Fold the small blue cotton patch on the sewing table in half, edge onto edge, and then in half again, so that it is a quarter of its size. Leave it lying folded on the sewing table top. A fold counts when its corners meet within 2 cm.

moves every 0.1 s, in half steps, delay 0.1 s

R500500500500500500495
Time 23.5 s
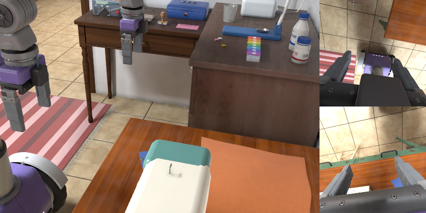C531 R432610413500600500524500597094e370511427 L480615512500600500476500403094e419523541

R510502502499490498500
R527506508495476495491
R548512513492462492500
R569518520490452491494
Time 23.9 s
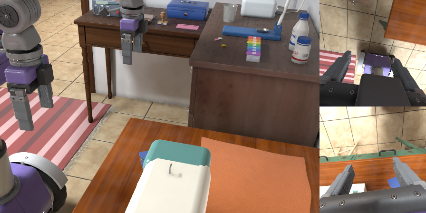C531 R436611415503600498512502599085e372512427 L480615512500600500476500403094e420523541

R581522523488446491500
R584524526488444489495
R584524526489444487500
R585524524489446487496
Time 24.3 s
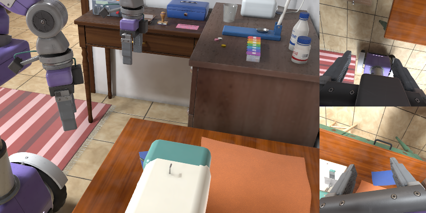C531 R454616420512599492472511595075e381517429 L480615512500600500476500403094e419523541

R585526524488446489500
R585528524488444489495
R585528524488444489500
R583530521489446487500
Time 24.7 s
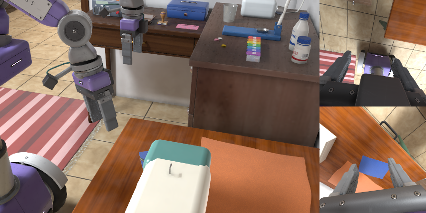C531 R472622425524597492436522574066e392527430 L480615512500600500476500403094e419523541

R583534523489446487500
R581536523488444489500
R579538523488444489500
R579542521489444487500
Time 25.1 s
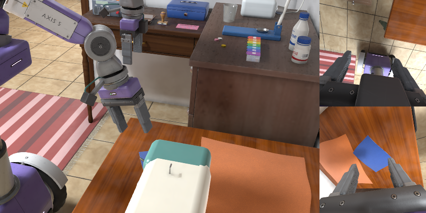C531 R488628430533594495416532544066e401540430 L480615512500600500476500403094e419523541

R574550519491444488500
R564558517489444487500
R544556512490450489500
R523548505492460492500
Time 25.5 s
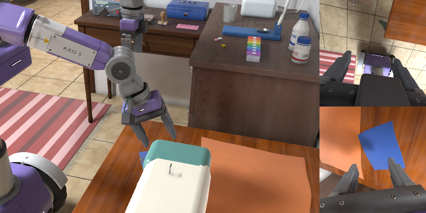C531 R505641435542590505409542498066e409561432 L480615512500600500476500403094e419523541

R510532500494474492500
hold
hold
hold
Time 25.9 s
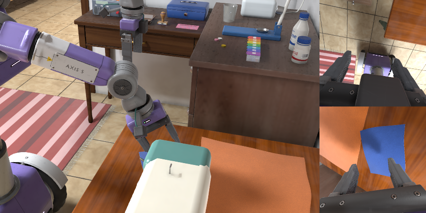C531 R507646435545589508413545483066e410570432 L480615512500600500476500403094e419523541

R500502500
R500514500
R500530502500498500500
R500538502
R500540502
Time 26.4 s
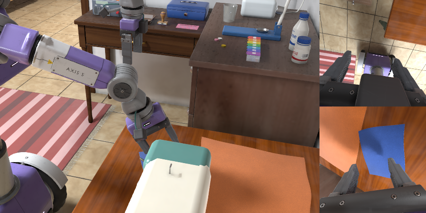C531 R507649436545589509413545482066e410572433 L480615512500600500476500403094e419523541

R500534500
R500526500
R500518500
R498514500
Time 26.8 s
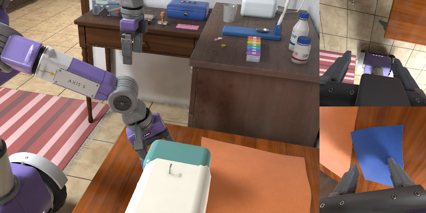C531 R507657436545589509413545482066e411578434 L480615512500600500476500403094e419523541

R493508496499500504500
R484508496500500510500
R477510495499500514500
R472510496497500514500
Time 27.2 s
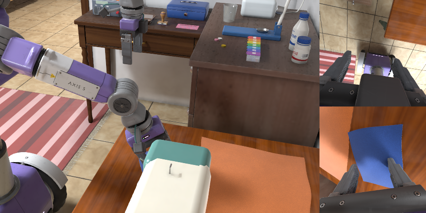C531 R505658435542590509411543482066e411579435 L480615512500600500476500403094e419523541

R468510495496500516500
R464512494496500518500
R464512494497500520500
R463512493497500520500
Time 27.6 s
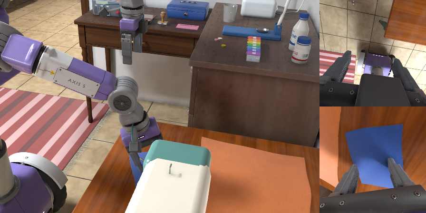C531 R499659434532595506407532481065e411577434 L480615512500600500476500403094e419523541

R463512493495500519500
R461512493495500519500
R461512493497500520500
R463512493497500520500
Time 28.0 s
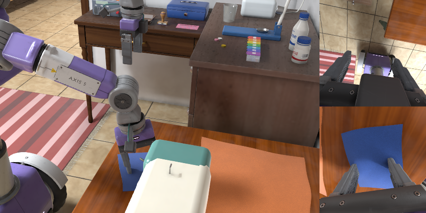C531 R492661433518598503404518480066e411577435 L480615512500600500476500403094e419523541

R466512494496500518500
R468510495496500516500
R472510496499500514500
R476510496499500512500
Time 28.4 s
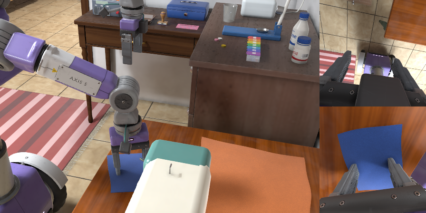C531 R485662431507600501402507480066e412577436 L480615512500600500476500403094e419523541

R486508499498500508500
R494506501499500504500
hold
hold
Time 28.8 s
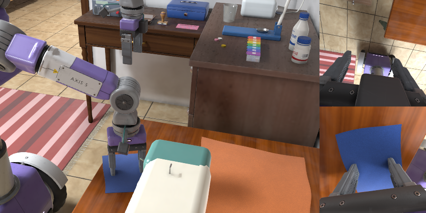C531 R482663431500600500402500480066e412579437 L480615512500600500476500403094e419523541

R496506499500500502495
hold
hold
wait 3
R496506499500500502490
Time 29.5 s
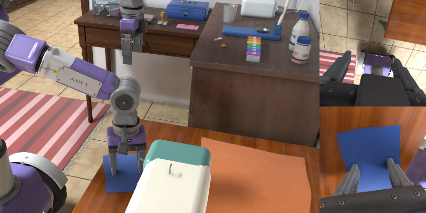C531 R482663431500600500402500480061e412579437 L480615512500600500476500403094e419523541

hold
hold
hold
R498506500500500502492
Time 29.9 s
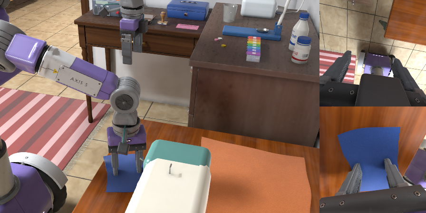C531 R482663431500600500402500480052e412578437 L480615512500600500476500403094e419523541

hold
hold
hold
R496506499501500502490
hold
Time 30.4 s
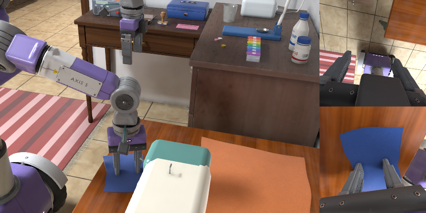C531 R482663431500600500402500480044e412579438 L480615512500600500476500403094e419523541

R496506501500500502500
hold
R496506499500500502492
hold
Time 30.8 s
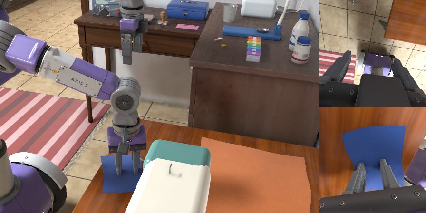C531 R482663431500600500402500480034e412579438 L480615512500600500476500403094e419523541

hold
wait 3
R496498499500500500508
R496490499500500500534
R494484499
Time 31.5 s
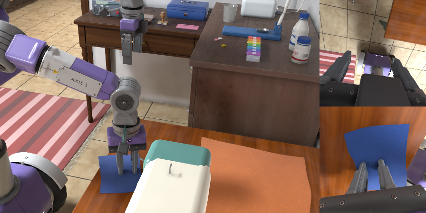C531 R482663431500600500402500480026e412578437 L480615512500600500476500403094e419523541

R492482500500500500540
R490486498500500500540
R490490498500500500537
R492496498
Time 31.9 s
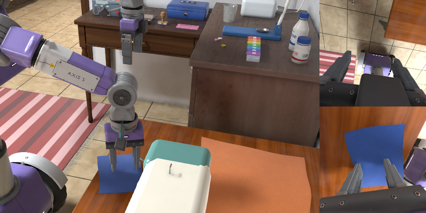C531 R480660430500600500402500480049e411573434 L480615512500600500476500403094e419523541

hold
R498500500
hold
hold
R492508498500502500500
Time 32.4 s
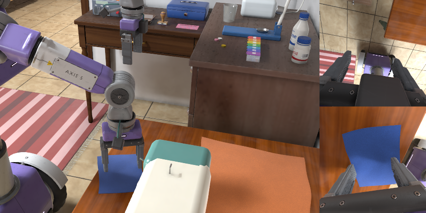C531 R479659430500600500402500480078e410571433 L480615512500600500476500403094e419523541

R488516497500506500500
R491518496
R498516500
R500514500
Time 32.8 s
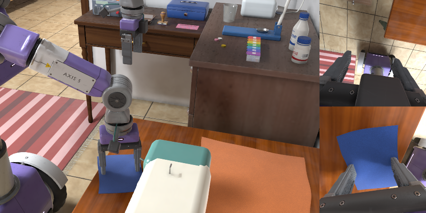C531 R477661430500600500401500483078e410571431 L480615512500600500476500403094e419523541

R500512500
R500510500500500502500
hold
R500510500500500502495
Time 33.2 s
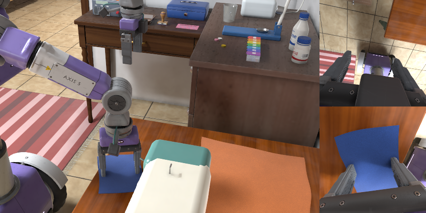C531 R477663430500600500401500483078e410572432 L480614512500600500476500403094e419523541

hold
hold
hold
hold
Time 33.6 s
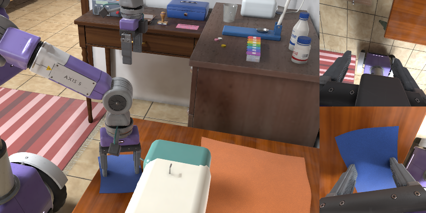C531 R478663430500600500401500483073e410573432 L480615512500600500476500403094e420523541

hold
hold
hold
R496510499500500502490
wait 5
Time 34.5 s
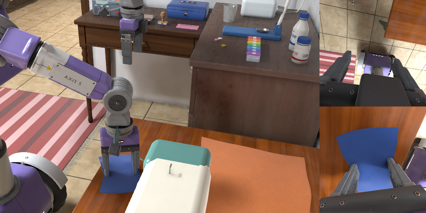C531 R478663430500600500401500483064e410572432 L480615512500600500476500403094e419523541

R496510499500500502492
hold
hold
hold
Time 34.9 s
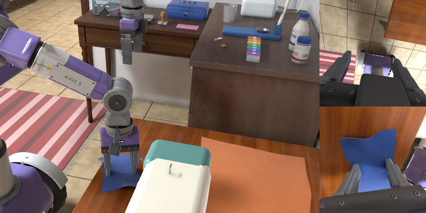C531 R478663430500600500401500483057e410572432 L480615512500600500476500403094e419523541

R496510501501500502490
hold
hold
hold
R498510500500498502492
